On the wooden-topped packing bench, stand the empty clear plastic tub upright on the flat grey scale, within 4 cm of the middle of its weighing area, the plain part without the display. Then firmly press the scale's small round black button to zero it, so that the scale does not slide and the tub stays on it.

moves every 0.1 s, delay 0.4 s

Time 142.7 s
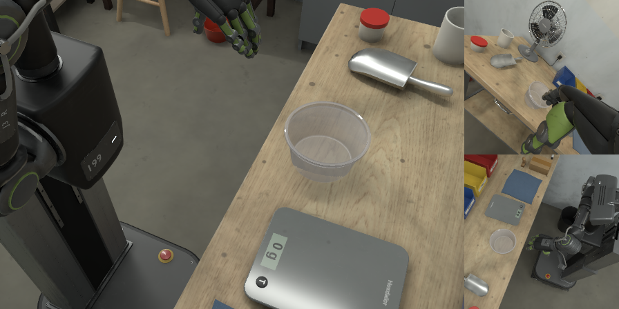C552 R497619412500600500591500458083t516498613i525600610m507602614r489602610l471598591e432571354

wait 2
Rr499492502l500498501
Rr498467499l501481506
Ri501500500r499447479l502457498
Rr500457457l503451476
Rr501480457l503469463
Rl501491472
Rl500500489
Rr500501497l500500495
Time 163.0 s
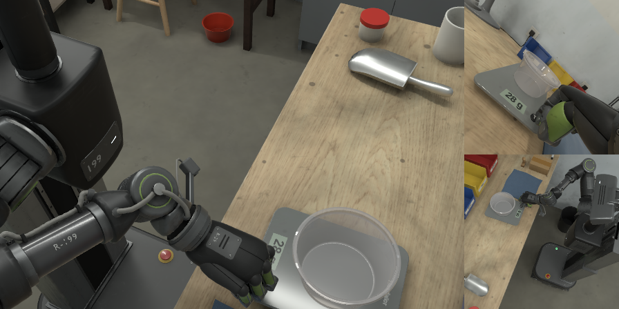C552 R509660324525596489588473460000t523545578i521552610m506550570r488546564l473544558e413612290

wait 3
R500501502
R500503502
R500505502
R500505501
R500505501
R500504501
R500503501
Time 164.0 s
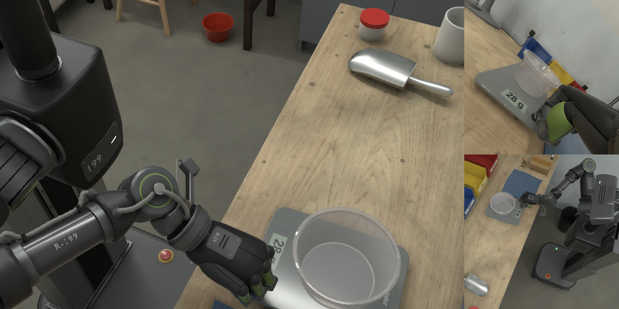C552 R509661324525596489588473460000t523545578i521552610m506550570r488546564l473544558e413612290

hold
Ri500502501
hold
hold
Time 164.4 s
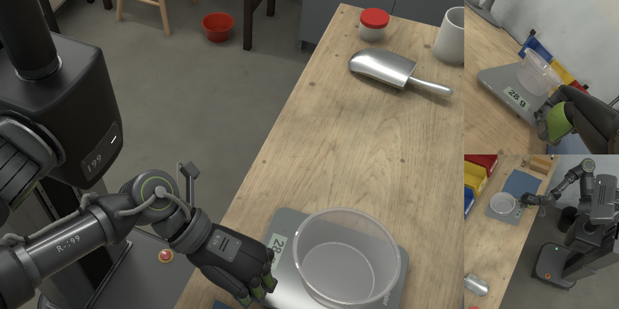C552 R509663324525596489587473460000t523545578i521552610m506550570r488546564l473544558e414612290

hold
R501502500
R501503500t500501499
Ri499500500
R501504501
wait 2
R501501500
R501499500
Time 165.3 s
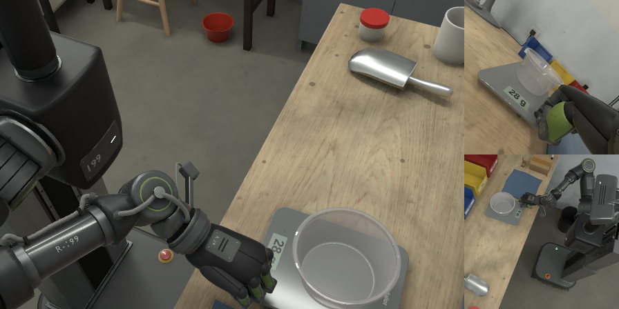C552 R509663324525596489587472460000t523546577i521553610m506550570r488546564l473544558e414612290

R501494500
R501490501
R500486501
R499484501i500499500
R499484501
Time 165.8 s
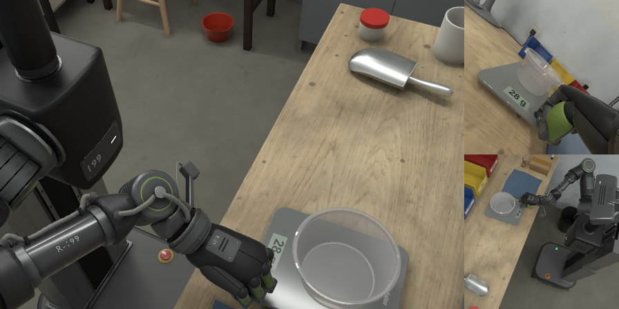C552 R509663324525596489588473460000t523546577i521553610m506550570r488546564l473544558e414612290

R500486502
R500489502
R500492502
R500496501
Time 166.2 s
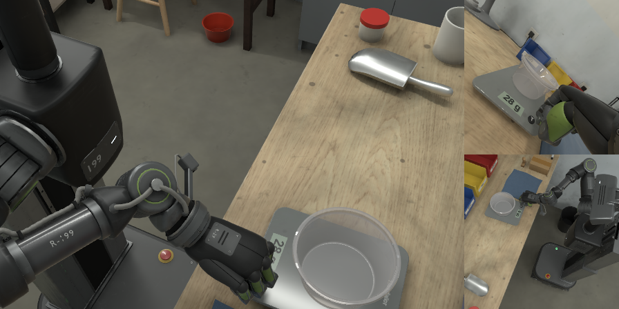C552 R509657324525596489588473460000t523546577i521553610m506550570r488546564l473544558e413611290

hold
hold
hold
hold
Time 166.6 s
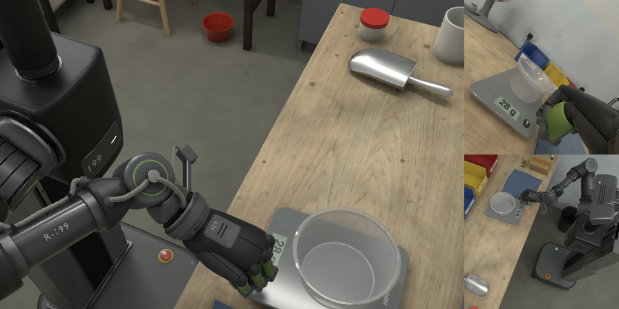C552 R509654324525596489588473460000t523546577i521553610m506550570r488546564l473544558e412610291

hold
hold
R500500501
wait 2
R499495502
R498489502
R497481503500500501500
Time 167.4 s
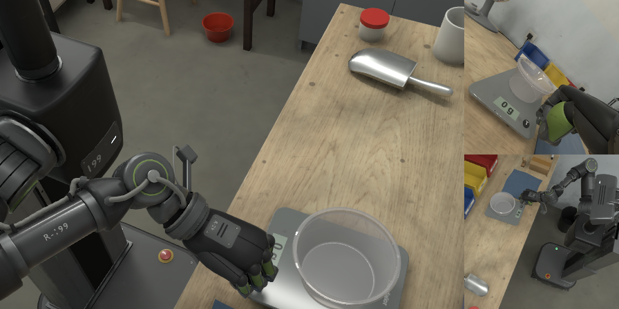C552 R509653324525596489588473460000t523546577i521553610m506550570r488546564l473544558e412610291

R496474503501500502500
R495467504501500503500e497494503
R495462505
R494461505501500503500
R494461505501500503500e501489505
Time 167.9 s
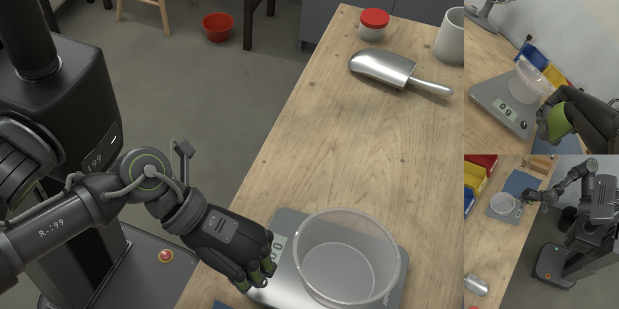C552 R508650324524596489588473460000t523546577i521553610m506550570r488546564l473544558e411609291

R495464504e504493503
R496469504501500502500
R498477504
R499485504
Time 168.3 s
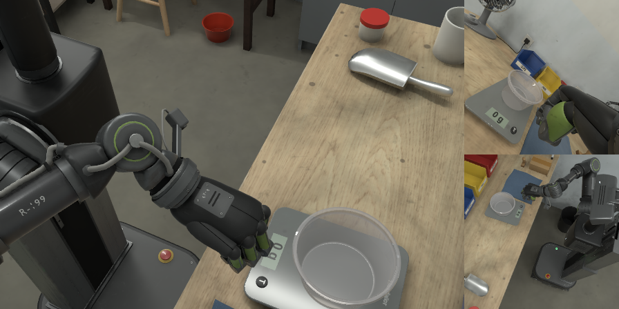C552 R505636326521597490588477460000t523546577i521553610m506550570r488546564l473544558e410606293

R500492503500500501500
R500497501
hold
hold
